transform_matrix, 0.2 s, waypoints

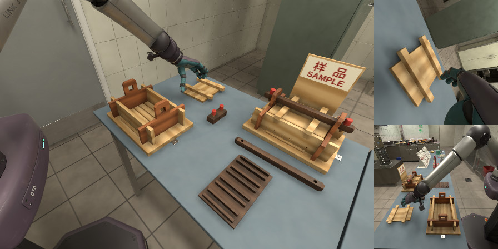R 646 343 95, 21 -40 -89, 86 51 -3, 96, tips 15 -28 114, 21 120 114, 4 121 116, -12 122 112, -28 118 92. Base. Camera 334 -277 487, 31 68 -67, 91 -41 0
matrix: -0.472 0.857 0.206 0.646 0.758 0.514 -0.402 0.343 -0.450 -0.033 -0.892 0.095; gripper: 0.096; thumb: 0.015 -0.028 0.114; index: 0.021 0.120 0.114; middle: 0.004 0.121 0.116; ring: -0.012 0.122 0.112; little: -0.028 0.118 0.092
base: 0.000 0.000 0.000

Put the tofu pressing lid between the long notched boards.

matrix: -0.366 0.903 0.227 0.660 0.794 0.430 -0.430 0.354 -0.486 0.023 -0.874 0.083; thumb: 0.015 -0.027 0.114; index: 0.021 0.121 0.114; middle: 0.004 0.123 0.115; ring: -0.012 0.123 0.112; little: -0.029 0.119 0.090
